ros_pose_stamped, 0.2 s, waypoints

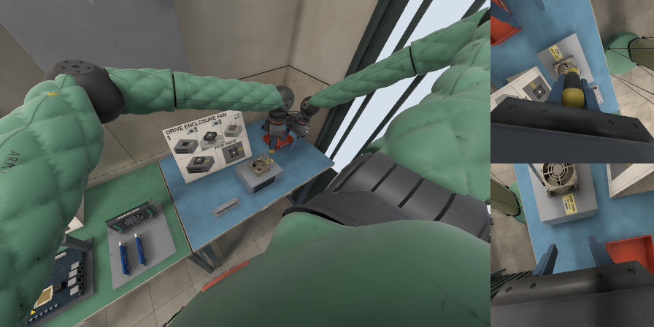R 485 -628 162, 5 42 -91, 100 -9 1, 60. L 461 -478 264, 0 1 -100, -71 70 1, 29. Base. Head -38 50. Camera 122 -60 765, 50 -39 -77, -62 -79 0
right_pose: {position: {x: 0.4845, y: -0.6282, z: 0.1623}, orientation: {x: -0.722, y: -0.658, z: -0.162, w: 0.143}}
right_gripper: {position: 0.0597}
left_pose: {position: {x: 0.4607, y: -0.4776, z: 0.2645}, orientation: {x: -0.387, y: 0.922, z: 0.004, w: 0.003}}
left_gripper: {position: 0.0289}
base: {forward: 0.0000, left: 0.0000, turn_left: 0.000}
head: {pan: -0.664, tilt: 0.872}

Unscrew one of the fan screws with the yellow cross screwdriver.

right_pose: {position: {x: 0.4845, y: -0.6282, z: 0.1626}, orientation: {x: -0.722, y: -0.658, z: -0.162, w: 0.143}}
left_pose: {position: {x: 0.4602, y: -0.4791, z: 0.2650}, orientation: {x: -0.234, y: 0.972, z: 0.006, w: 0.006}}
left_gripper: {position: 0.0000}
base: {forward: 0.0001, left: 0.0001, turn_left: 0.000}
